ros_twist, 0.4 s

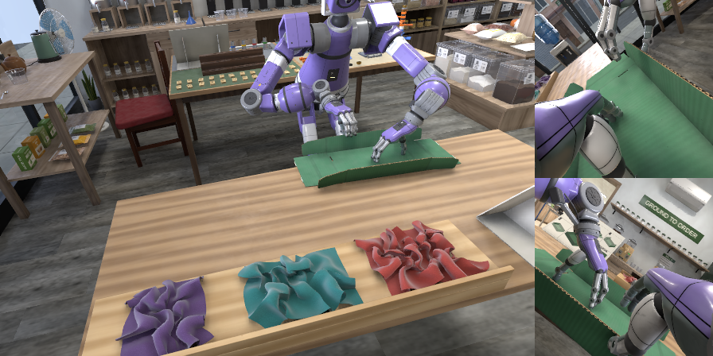R 465 -76 74, 51 10 -85, 84 16 52, 48, tips 15 16 124, 21 79 125, 4 79 125, -12 80 122. L 559 47 15, 2 -2 -100, -2 100 -2, 96, tips 16 8 122, 21 -106 124, 3 -106 125, -13 -107 122. Base. Camera 1518 -514 658, -82 9 -57, 16 98 -7

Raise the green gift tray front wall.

right_twist: {linear: {x: 0.069, y: -0.007, z: -0.005}, angular: {x: -0.04, y: 0.21, z: -0.03}}
right_gripper: {position: 0.033}
right_thumb: {thumb_x: 0.000, thumb_y: -0.005, thumb_z: 0.000}
right_index: {index_x: 0.000, index_y: 0.000, index_z: 0.000}
right_middle: {middle_x: 0.000, middle_y: 0.000, middle_z: 0.000}
right_ring: {ring_x: 0.000, ring_y: 0.000, ring_z: 0.000}
left_twist: {linear: {x: 0.000, y: 0.000, z: 0.000}, angular: {x: 0.00, y: 0.00, z: 0.00}}
left_gripper: {position: 0.085}
left_thumb: {thumb_x: 0.000, thumb_y: 0.006, thumb_z: 0.002}
left_index: {index_x: 0.000, index_y: 0.000, index_z: 0.000}
left_middle: {middle_x: 0.002, middle_y: 0.000, middle_z: 0.002}
left_ring: {ring_x: 0.000, ring_y: 0.000, ring_z: 0.000}
cmd_vel: {linear: {x: 0.000, y: 0.000}, angular: {z: 0.000}}
